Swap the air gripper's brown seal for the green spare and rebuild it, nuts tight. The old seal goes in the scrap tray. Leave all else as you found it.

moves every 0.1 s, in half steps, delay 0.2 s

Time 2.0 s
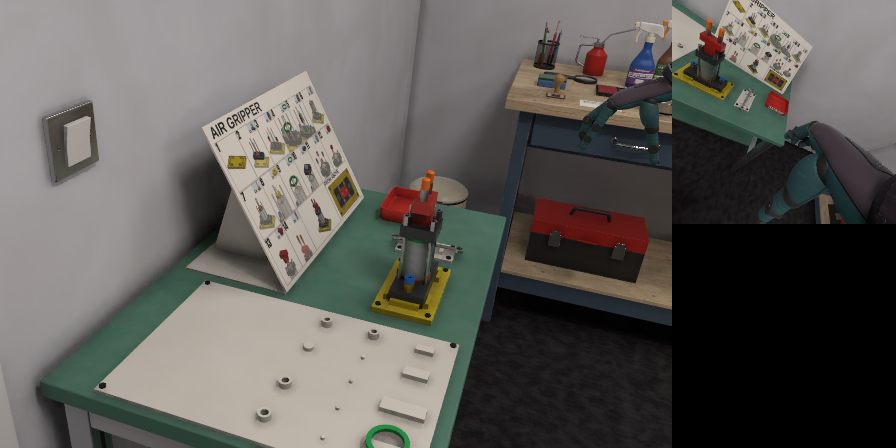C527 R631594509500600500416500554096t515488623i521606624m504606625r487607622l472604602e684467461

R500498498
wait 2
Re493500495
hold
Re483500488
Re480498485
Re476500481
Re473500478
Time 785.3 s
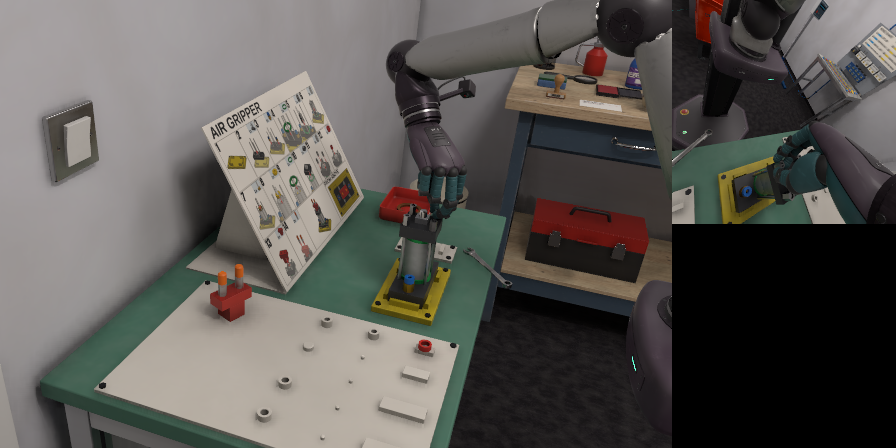C527 R550613480500600500543500410004t515537625i524557626m506555626r490540566l479539559e596530449

Rt501508497i499492498m500497497r500500497l500500497
R502498500500528500500i498494498l501500497
R504498499500570500500r500500497
R504496499500610500500m500497499r500500497l501501498
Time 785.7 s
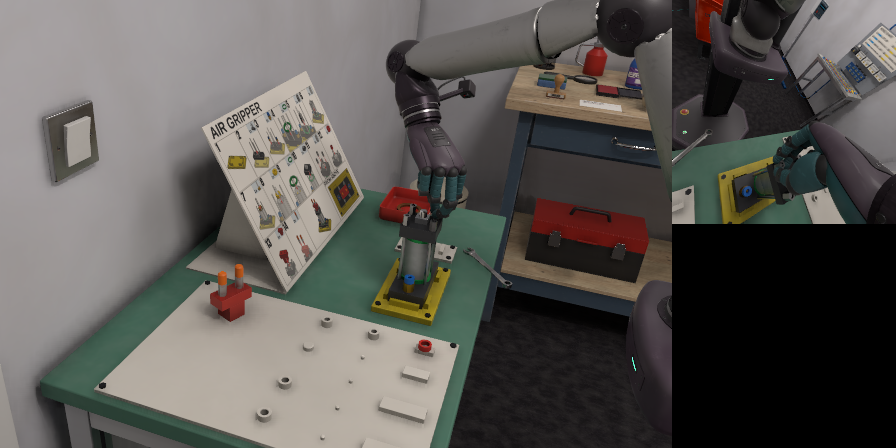C527 R550614480500600500540500408001t515538624i524553626m506555625r490540564l479539557e596530449

R504496499500634500500t501508498l500500498
R504496499500644500500r500500497l500500498e569458463
R502496498498648500500t501509497m500496498r500500497l500500498
R502498500498646502500l500501498
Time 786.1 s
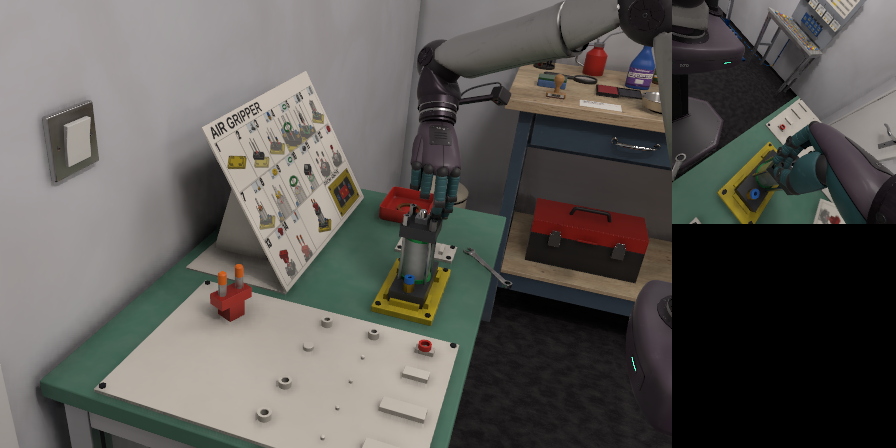C527 R550613480500600501476501403002t515538624i524554626m506555625r490540561l479539555e605525446

R502498500500642502500t502510496r500501497l500501498
R504500501500632500500t503512496m499495498l500501498
R506502503500620500500t503509497i500497499m498492497
R505504507500604500500t501507498r500501499l500501499
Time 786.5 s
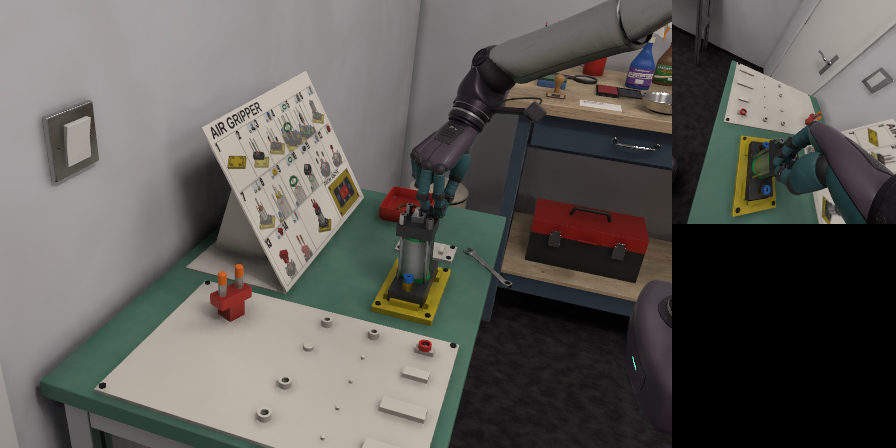C527 R550613478500600500415500447000t515542623i523551625m508559626r490541558l478540552e620518437

R505504509500588500500m499493497l500501499
R503504508502574500500r499501499
R501502506502556500500r499501499
R501502506502534500500r499501499
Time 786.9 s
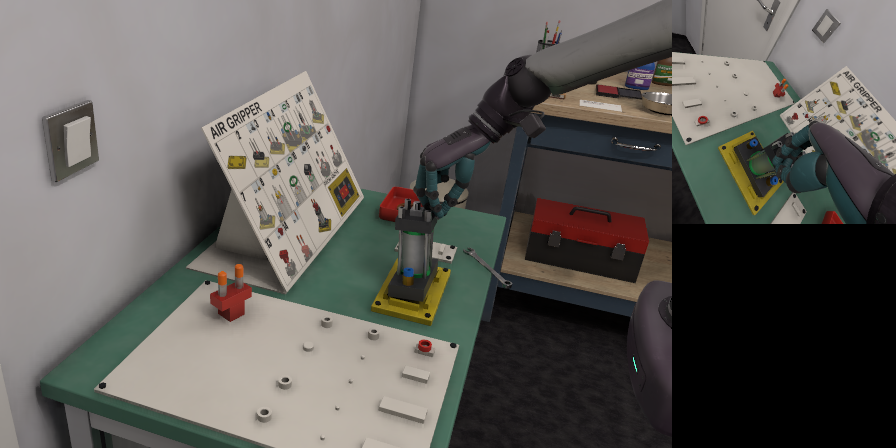C527 R551613478500600499400500497000t515543623i524551625m507552624r490542557l478542551e632515432

Rt501506498r500501499
Ri499497499
Rt501500500i499500500m500500501r500501499
Rt501499501m500501501r500500501l501500501
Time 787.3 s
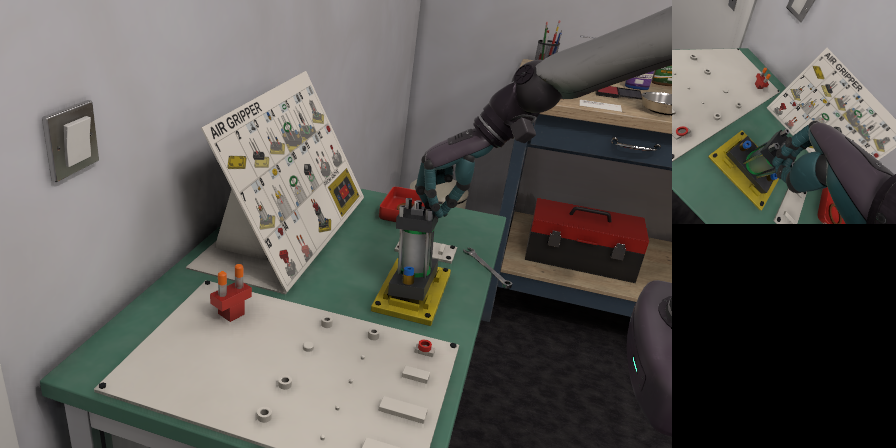C527 R551613478499600499401499512000t515543623i524549624m507552624r490543556l478542551e636515431

Rt501500500r500499503l501499502
R502500502500500500500r500499504l501499503
Rm499500500
Rl500499502
Rr500500501
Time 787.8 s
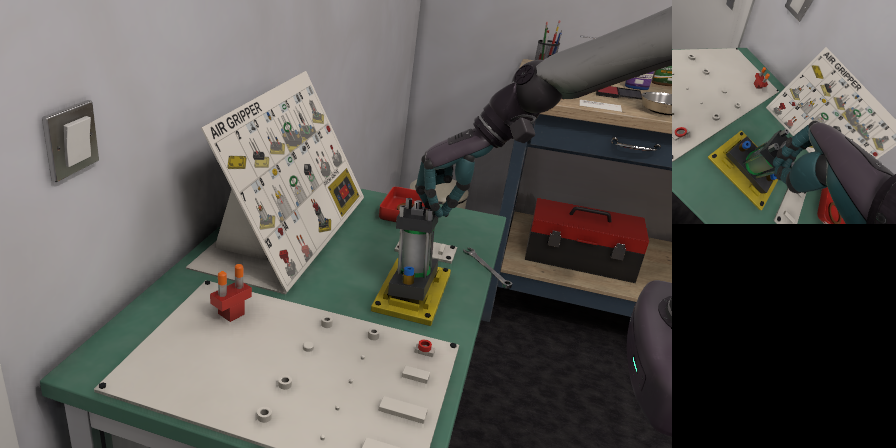C527 R550613478499600499401499513000t515541623i523550624m507553624r490542559l479541553e636515431

hold
R501498506i501500500
R501494506t501498501i501504501m500503501r500500502l501500502
R501490506t501494501i501509501m500507501r500498504l500500503
R501488506t500492501i501511501m500508501l500500503
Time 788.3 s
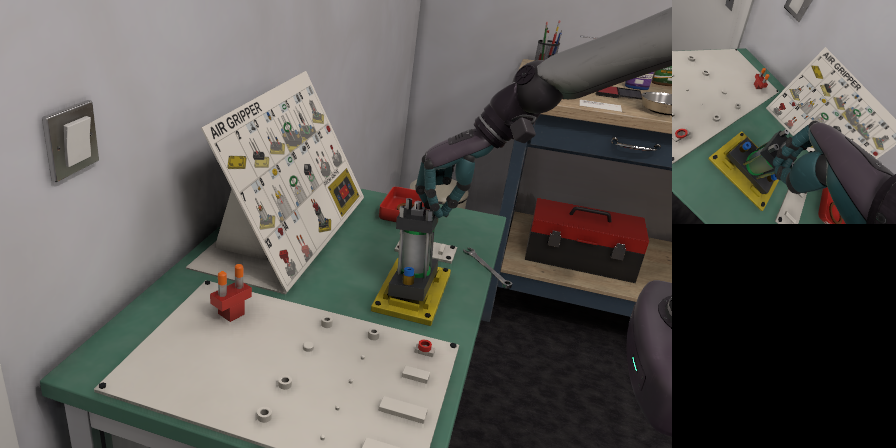C527 R550613478499600499401499513000t515541623i523550625m506554624r490542560l478540555e637515431

R501486504i501510500m500507500r500498503l500500503
R501484504t500496500i500506500r500500502
R501484504i500502500m500503500
R501484504i499500500r500501501
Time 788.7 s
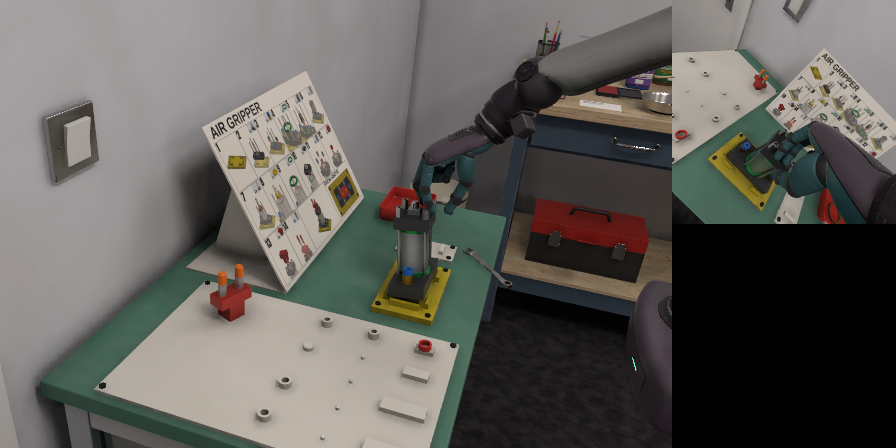C527 R550611478499600499401499513014t515533624i524562625m507562625r490539565l478540559e638515431

R501484506i500499500l501499501
R501484506m499500500
R501486506
R501486504
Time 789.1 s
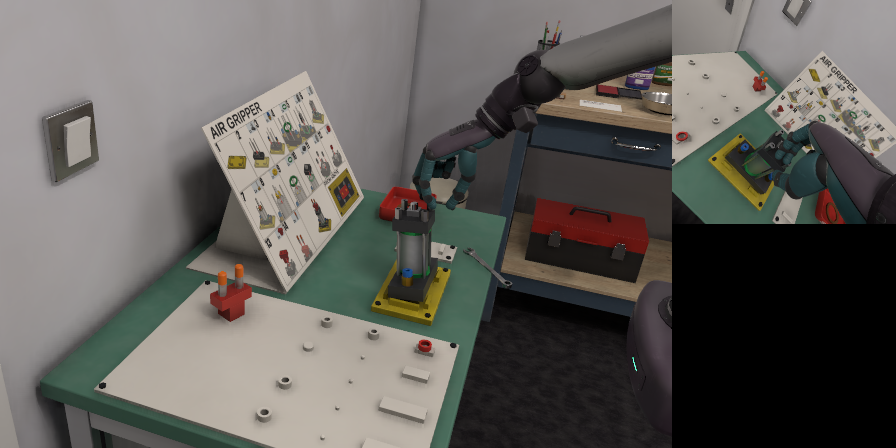C527 R550609478499600499401499513015t515532624i524562625m507562625r490540566l479539560e639515431

R502488500m500499500
hold
hold
hold
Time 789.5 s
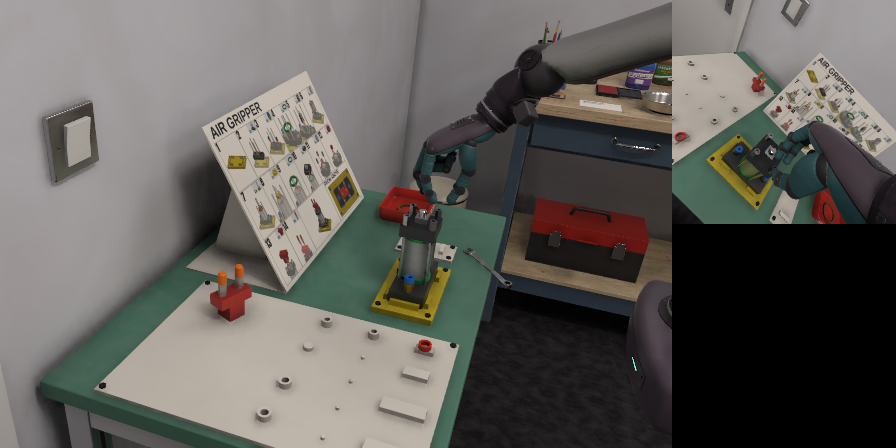C527 R550607479499600499401499513015t515532624i524561625m506562625r490540566l479539560e640515430

hold
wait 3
R503500504500482500500
R503500508502464498500
R503500508500448498500
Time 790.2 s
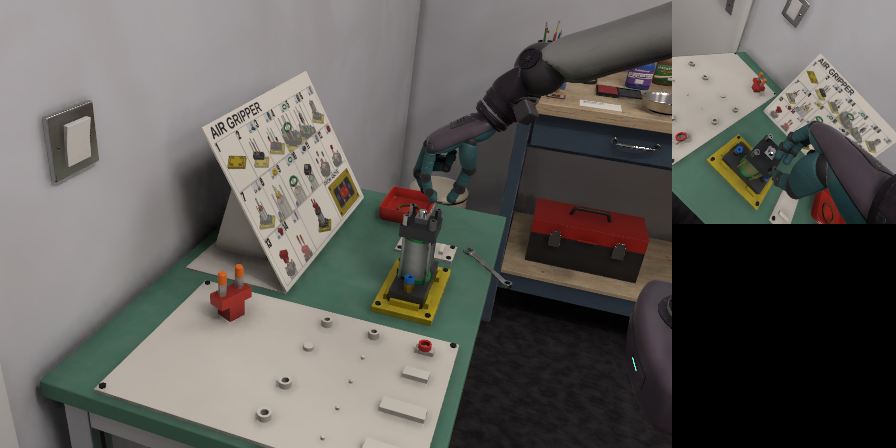C527 R550607478499600499401499512014t515532624i524561625m506562625r490540566l479539560e640515430

R501500506500436500500
R502500502500422500500
R500498502500408502500
R500498500500392502500
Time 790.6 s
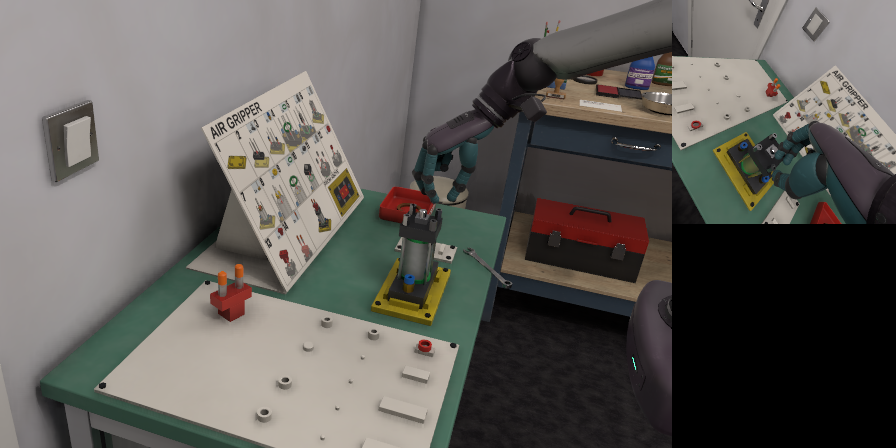C527 R551607479501600500401501483014t515532624i524561625m506562625r490540566l479539560e631516432

R500498502498380502500
R500500502498372500500
R502500502498366500500
R502500500498364500500e405544548
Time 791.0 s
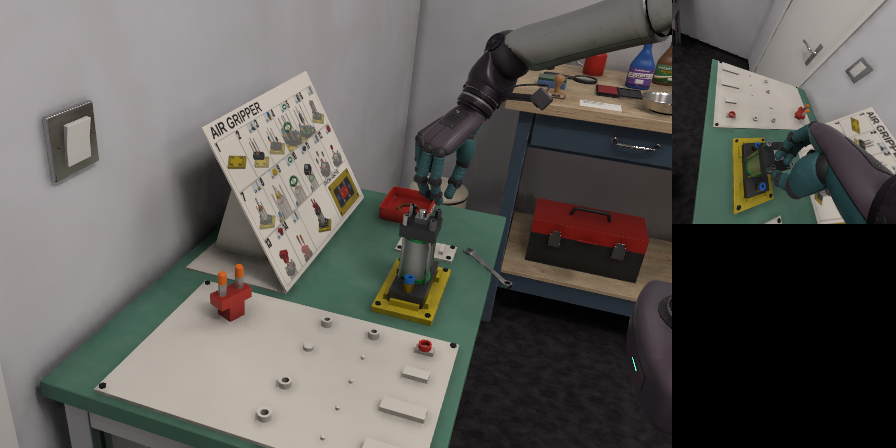C527 R550606480500600501427501431014t515532624i524561625m506562625r490540566l479539560e616519440

R502500500498364500500
R502500498498364498500
R502500500498370498500
R502498500498404498500
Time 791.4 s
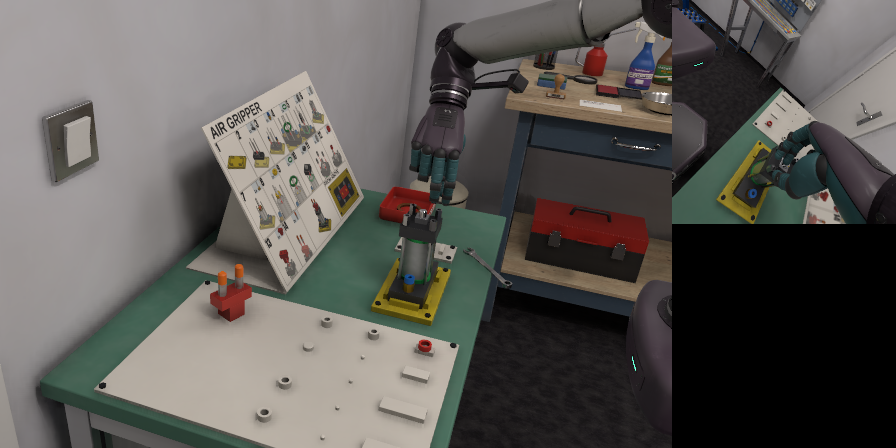C527 R550607480499600501493501400014t515532624i524561625m506562625r490540566l479539560e603526447

hold
hold
hold
hold
